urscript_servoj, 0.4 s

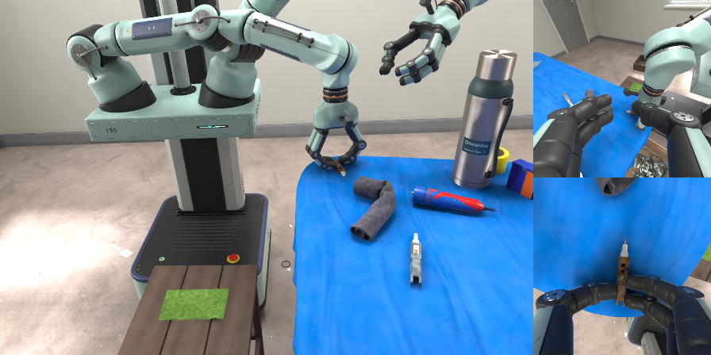R joints -78 97 -38 31 5 87 111, 341 482 742, 8 2 -100, 26 -97 0, 9, tips 0 -17 157, 15 14 159, -15 14 159. L joints 48 22 -35 84 -2 129 -101, 343 614 989, 46 -69 -56, -83 -56 0, 30, tips 0 27 176, 15 -26 178, -15 -26 178. Torso joints 405. Camera 1281 391 1277, -85 -8 -52, -6 100 -7
servoj([-1.3630, 1.6885, -0.6649, 0.5486, 0.0865, 1.5242, 1.9340]) # right
rq_move(240) # right
set_thumb([0.000, -0.017, 0.157]) # right
set_index([0.015, 0.014, 0.159]) # right
set_middle([-0.015, 0.014, 0.159]) # right
servoj([0.8351, 0.3828, -0.6058, 1.4647, -0.0408, 2.2599, -1.7608]) # left
rq_move(204) # left
set_thumb([0.000, 0.027, 0.176]) # left
set_index([0.015, -0.026, 0.178]) # left
set_middle([-0.015, -0.026, 0.178]) # left
set_torso([0.405])

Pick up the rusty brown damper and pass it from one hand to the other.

servoj([-1.3835, 1.6084, -0.6527, 0.6304, 0.0851, 1.4978, 1.8780]) # right
rq_move(255) # right
set_thumb([0.000, -0.002, 0.149]) # right
set_index([0.015, 0.001, 0.153]) # right
set_middle([-0.015, 0.001, 0.153]) # right
servoj([0.8309, 0.3922, -0.6017, 1.4831, -0.0272, 2.2445, -1.7661]) # left
